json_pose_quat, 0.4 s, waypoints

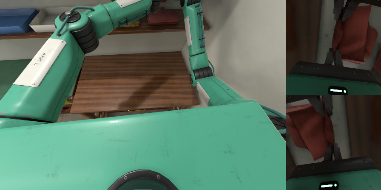R 897 -267 1300, 98 14 16, -16 0 99, 7. L 902 -164 1301, 97 -21 16, 16 0 -99, 7. Base. Camera 120 -9 1467, 44 -5 -90, -11 -99 0
{"right": {"position": [0.897, -0.267, 1.300], "rotation": [0.505, 0.420, 0.496, 0.568], "gripper": 0.007}, "left": {"position": [0.902, -0.164, 1.301], "rotation": [0.487, -0.400, 0.512, -0.584], "gripper": 0.007}, "base": [0.000, 0.000, 0.000]}

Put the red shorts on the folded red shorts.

{"right": {"position": [0.809, -0.264, 1.216], "rotation": [0.427, 0.499, 0.560, 0.505], "gripper": 0.005}, "left": {"position": [0.813, -0.160, 1.217], "rotation": [0.410, -0.477, 0.579, -0.519], "gripper": 0.005}}
